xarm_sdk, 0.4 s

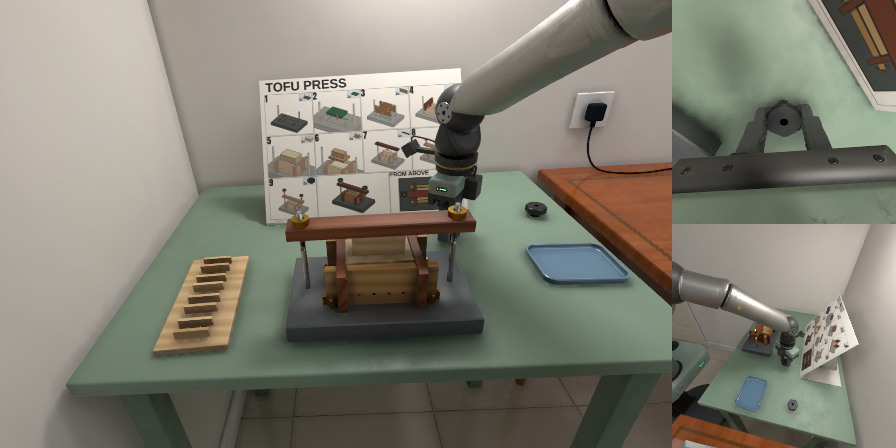R 589 183 778, 0 0 -100, 81 -58 0, 35. Base. Camera -19 381 1156, 87 2 -50, -1 -100 -6
arm.set_servo_cartesian([589.1, 182.8, 777.8, 179.8, 0.1, 54.5])
arm.set_gripper_position(272)
base.move(0.0, 0.0, 0.0)

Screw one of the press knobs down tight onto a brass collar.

arm.set_servo_cartesian([589.2, 181.8, 800.7, 179.8, 0.0, 54.5])
arm.set_gripper_position(212)
